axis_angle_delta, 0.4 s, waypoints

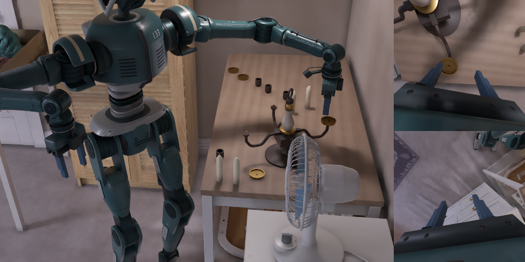R 316 -376 1081, 8 2 -100, -29 96 -1, 60. L 475 554 1000, -1 0 -100, -57 82 0, 76. Base. Camera 1464 -779 1940, -68 50 -54, 61 79 -3

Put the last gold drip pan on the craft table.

right position: 0.0 0.0 0.0
left position: 2.7 -1.3 -2.2; rotation: 0.62 -0.78 -0.11 0.3
base: 0.0 0.0 0.0
